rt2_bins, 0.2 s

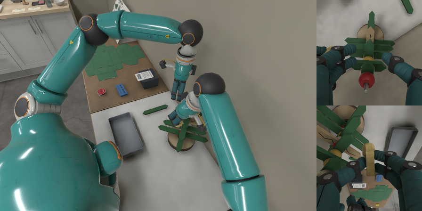R 435 -19 1155, -1 31 -95, -100 6 2, 6, tips 0 -11 145, 12 12 146, -12 12 146. L 489 66 1191, -3 -2 -100, 76 65 -3, 40, tips 0 29 146, 12 -28 147, -12 -28 147. Base. Camera 181 -255 1646, 35 52 -78, 85 -53 2

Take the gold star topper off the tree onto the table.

0 110 119 97 128 128 129 255 128 128 128 128 128 128 128 128 128 138 115 121 128 128 128 175 128 128 128 128 128 128 128 128 128 128 128 128
